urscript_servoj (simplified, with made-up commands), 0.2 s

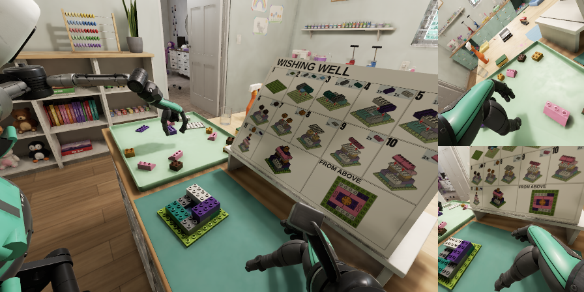R joints 90 107 -84 125 -51 32 -173, 462 -292 64, 0 70 -72, 100 0 0, 96, tips 15 -12 123, 21 106 124, 4 106 125, -13 107 122, -28 104 102. L joints 112 66 -90 112 68 -64 45, 595 227 72, -1 -2 -100, -99 12 0, 44, tips 15 -17 124, 24 -76 126, 7 -76 125, -10 -40 66, -21 -39 59. Torso joints 109. Camera 222 -382 393, 63 62 -48, 72 -70 4
right: servoj([1.5776, 1.8748, -1.4674, 2.1781, -0.8945, 0.5581, -3.0167])
right: rq_move(0)
right: set_thumb([0.015, -0.012, 0.123])
right: set_index([0.021, 0.106, 0.124])
right: set_middle([0.004, 0.106, 0.125])
right: set_ring([-0.013, 0.107, 0.122])
right: set_little([-0.028, 0.104, 0.102])
left: servoj([1.9485, 1.1469, -1.5645, 1.9558, 1.1901, -1.1176, 0.7815])
left: rq_move(139)
left: set_thumb([0.015, -0.017, 0.124])
left: set_index([0.024, -0.076, 0.126])
left: set_middle([0.007, -0.076, 0.125])
left: set_ring([-0.010, -0.040, 0.066])
left: set_little([-0.021, -0.039, 0.059])
set_torso([0.109])

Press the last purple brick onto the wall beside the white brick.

left: servoj([1.9252, 1.1860, -1.5439, 1.8405, 1.2621, -1.0661, 0.5959])
left: set_thumb([0.015, -0.017, 0.125])
left: set_index([0.024, -0.075, 0.126])
left: set_ring([-0.010, -0.040, 0.065])
